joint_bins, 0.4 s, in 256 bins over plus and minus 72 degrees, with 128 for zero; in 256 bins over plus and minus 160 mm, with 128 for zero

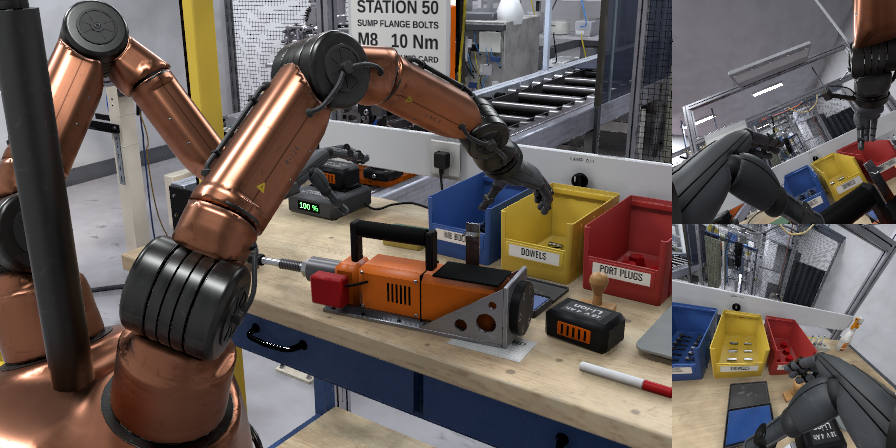R joints -24 50 -47 76 45 19 8, 697 -217 205, 31 40 -86, 78 -63 -2, 81, tips 12 -11 103, 17 89 104, 3 90 105, -11 90 102. L joints 2 34 23 133 2 -68 -8, 522 -16 252, 66 -48 -57, -69 -11 -71, 81, tips 12 10 103, 17 -89 104, 4 -89 106, -11 -90 102. Torso joints 180. Camera -472 -811 619, 72 61 -33, 63 -77 -4

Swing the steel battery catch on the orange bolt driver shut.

121 119 117 128 120 140 134 255 128 128 128 128 128 128 128 128 128 128 128 128 128 128 128 128 128 128 128 255 128 128 128 128 128 128 128 128 128 128 128 128 128
